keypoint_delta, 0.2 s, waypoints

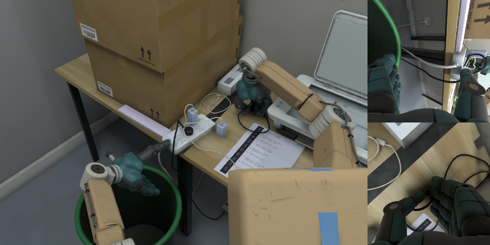R 274 844 974, 17 96 24, 96 -21 17, 14, tips 0 -24 180, 43 16 184, 14 16 184, -14 16 184, -43 16 184. L -112 920 724, 64 51 58, 38 -86 34, 156, tips 0 96 180, 43 -93 183, 14 -93 183, -14 -93 183, -43 -93 183. Camera 1632, -1 69 72, 100 1 0

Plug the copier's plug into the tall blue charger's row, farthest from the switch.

R500495508490503484481509486t500500500i500495500m500502499r500502500l500495500 L500500500500502501499501500t500498501
